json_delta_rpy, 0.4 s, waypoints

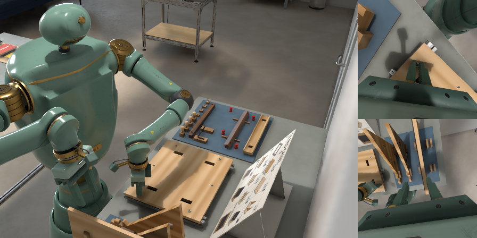R 472 -279 315, 26 5 -97, 27 -96 2, 45. L 375 4 50, 0 0 -100, -68 73 0, 9. Base. Camera 1084 -680 1037, -51 65 -56, 78 63 2

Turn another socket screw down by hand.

{"right": {"position": {"x": -0.1, "y": -0.1, "z": -0.1}}, "left": {"position": {"x": -0.5, "y": -0.1, "z": 0.6}, "rotation": {"roll": -0.4, "pitch": -0.2, "yaw": -37.5}, "grip": 0.06}, "base": {"forward": 0.1, "left": -0.1, "turn_left": 0.0}}
